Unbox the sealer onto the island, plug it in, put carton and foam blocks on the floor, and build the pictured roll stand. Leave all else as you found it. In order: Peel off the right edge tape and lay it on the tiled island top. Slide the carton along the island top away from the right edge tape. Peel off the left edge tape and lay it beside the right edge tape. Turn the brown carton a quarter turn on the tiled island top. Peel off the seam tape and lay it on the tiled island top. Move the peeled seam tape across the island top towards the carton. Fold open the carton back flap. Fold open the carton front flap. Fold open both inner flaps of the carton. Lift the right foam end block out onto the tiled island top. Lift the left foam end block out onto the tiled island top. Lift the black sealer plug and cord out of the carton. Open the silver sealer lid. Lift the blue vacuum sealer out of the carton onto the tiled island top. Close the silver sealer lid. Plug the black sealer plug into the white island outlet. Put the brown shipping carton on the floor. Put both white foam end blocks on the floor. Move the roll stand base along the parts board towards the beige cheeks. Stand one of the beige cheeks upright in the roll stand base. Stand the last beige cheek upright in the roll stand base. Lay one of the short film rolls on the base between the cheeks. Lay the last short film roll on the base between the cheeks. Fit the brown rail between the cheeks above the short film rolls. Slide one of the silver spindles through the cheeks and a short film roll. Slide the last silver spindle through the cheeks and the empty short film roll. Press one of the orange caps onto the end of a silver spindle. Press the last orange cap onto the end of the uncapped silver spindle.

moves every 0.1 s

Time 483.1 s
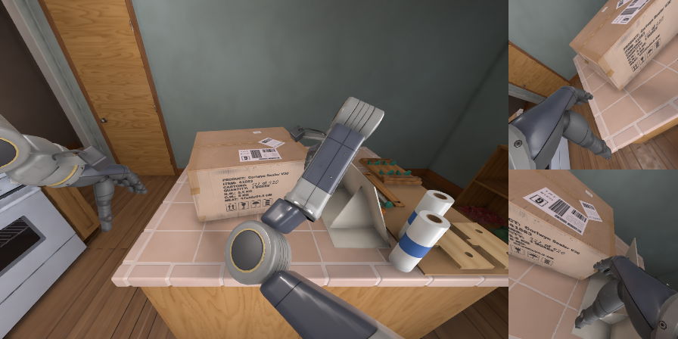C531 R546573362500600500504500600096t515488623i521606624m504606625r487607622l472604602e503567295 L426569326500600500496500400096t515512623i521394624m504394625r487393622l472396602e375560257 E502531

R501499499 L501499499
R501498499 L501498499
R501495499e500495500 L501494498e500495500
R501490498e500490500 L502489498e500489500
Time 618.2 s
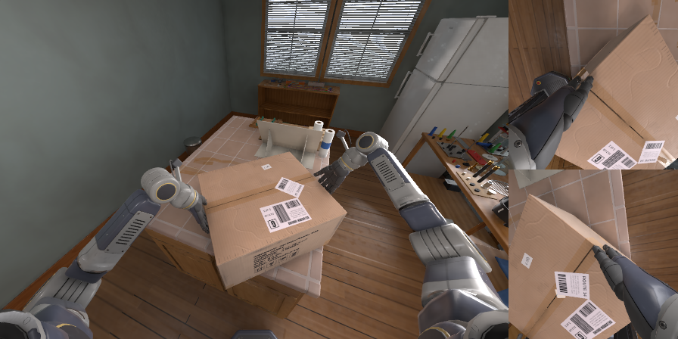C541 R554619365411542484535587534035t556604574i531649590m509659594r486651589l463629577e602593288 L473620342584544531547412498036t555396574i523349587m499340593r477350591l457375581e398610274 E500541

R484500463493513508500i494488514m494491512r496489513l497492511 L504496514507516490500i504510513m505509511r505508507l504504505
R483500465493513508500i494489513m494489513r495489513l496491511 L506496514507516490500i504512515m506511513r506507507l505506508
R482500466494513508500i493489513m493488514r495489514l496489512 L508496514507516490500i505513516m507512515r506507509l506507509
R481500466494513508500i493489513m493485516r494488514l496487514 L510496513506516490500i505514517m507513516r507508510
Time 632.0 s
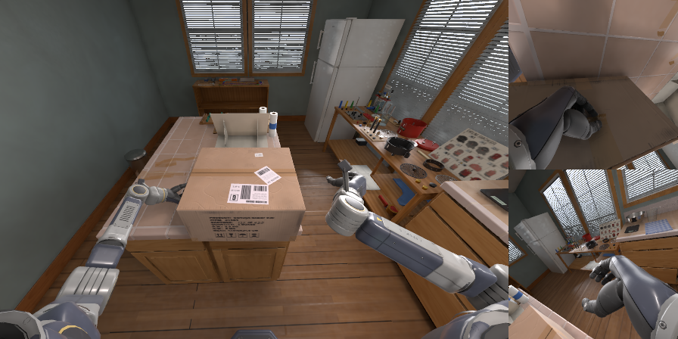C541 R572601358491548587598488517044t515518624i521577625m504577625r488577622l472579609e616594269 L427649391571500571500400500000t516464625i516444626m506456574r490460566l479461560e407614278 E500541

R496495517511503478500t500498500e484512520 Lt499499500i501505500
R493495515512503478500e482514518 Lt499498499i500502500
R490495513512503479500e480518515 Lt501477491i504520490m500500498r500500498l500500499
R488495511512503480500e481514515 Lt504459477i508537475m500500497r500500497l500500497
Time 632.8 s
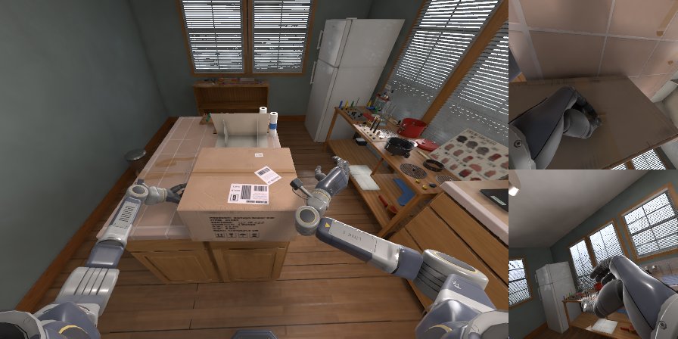C541 R566597369516521597579438500045t515517624i521577625m504577625r488577622l472579609e603604280 L426649392571498571499400499000t518460624i516446624m506456570r491460562l479461556e407615278 E500541

Lt507451464m500500497r499500497l500500498
Lt506452464m500500497l500500498
R501499499 Lm500500497r500499497l500499498
hold
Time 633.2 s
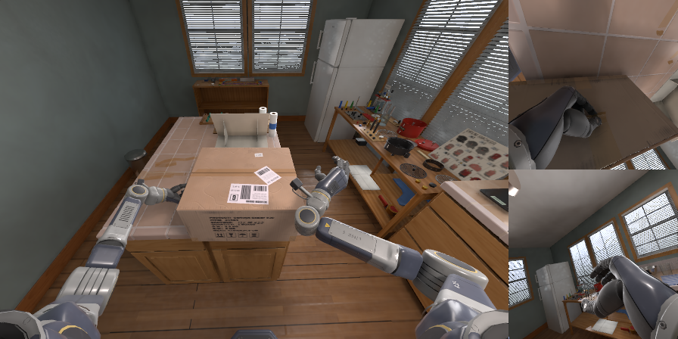C541 R565597369516520597579438500045t515517624i521577625m504577625r488577622l472579609e603604280 L426649392571498571499400499000t518459624i516445625m506456566r490459558l479460553e407615278 E500541

L500501499499500506500m500500497r500499498l500499498
L495499499499500513500
L492497499499500518500e488492498
L491496499499500519500m500499499r500499499l500499499
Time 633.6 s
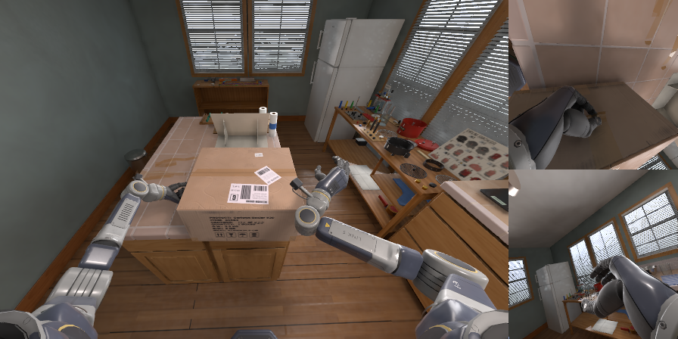C541 R565597369516520597579438500045t515517624i521577625m504577625r488577622l472579609e603604280 L424648392570509571514401499000t518459623i516445625m507456563r490459557l478459551e404613277 E500541

L491495499499500519500
L491495499499500520500
L491495499499500520500r499499499
L491494499499500519500
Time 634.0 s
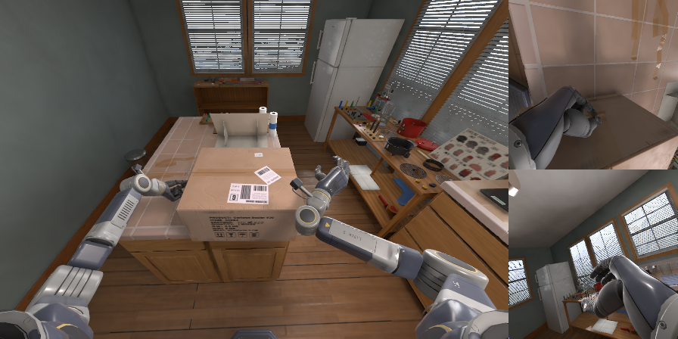C541 R565597369516520597579438500045t515517624i521577625m504577625r488577622l472579609e603604280 L419645392565527571540408499000t519458623i516444625m507455563r490458556l478458551e400610276 E500541

L492494499499500519500
L492493499499499520500e492487505
L492493499498499520500e492486506
L491492499499499519500e494488507
